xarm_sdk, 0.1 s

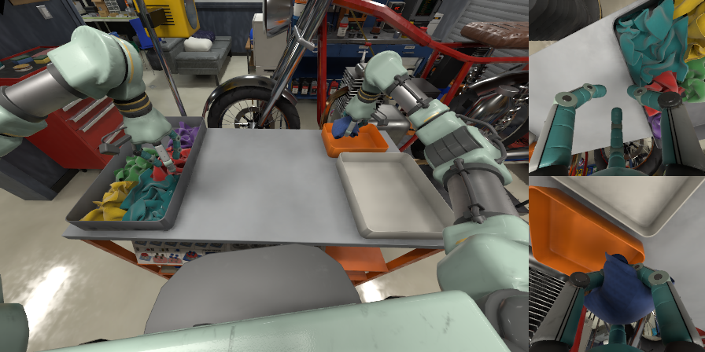R 638 -402 1011, 21 -8 -97, 13 99 -5, 10, tips 0 -8 146, 13 9 146, -12 9 146. L 467 210 1080, 0 0 -100, 0 100 0, 36, tips 0 26 147, 23 -13 147, -23 -13 147. Base. Head -7 50. Camera 104 -10 1420, 64 -7 -77, -11 -99 0
right.set_servo_cartesian([637.6, -402.0, 1010.8, -176.9, 12.5, 173.1])
right.set_gripper_position(63)
right.move_thumb(0.0, -8.0, 145.8)
right.move_index(13.4, 9.0, 146.5)
right.move_middle(-12.5, 9.3, 146.1)
left.set_servo_cartesian([467.1, 210.5, 1080.4, 179.8, 0.0, -179.8])
left.set_gripper_position(217)
left.move_thumb(0.0, 25.9, 146.9)
left.move_index(22.7, -13.1, 146.6)
left.move_middle(-22.7, -13.3, 146.5)
base.move(0.0, 0.0, 0.0)
head.move(-6.6, 49.7)

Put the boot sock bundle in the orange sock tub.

right.set_servo_cartesian([666.6, -447.2, 1001.0, -176.2, 15.4, 172.5])
right.set_gripper_position(0)
right.move_thumb(0.0, 6.9, 137.5)
right.move_index(-7.3, -3.8, 133.4)
right.move_middle(7.2, -4.0, 133.0)
left.set_servo_cartesian([467.3, 210.4, 1080.2, 179.8, -0.1, -179.8])
left.set_gripper_position(220)
left.move_thumb(0.0, 25.7, 146.8)
left.move_index(23.1, -13.9, 146.2)
left.move_middle(-23.3, -13.4, 146.1)
base.move(0.2, 0.0, 0.0)
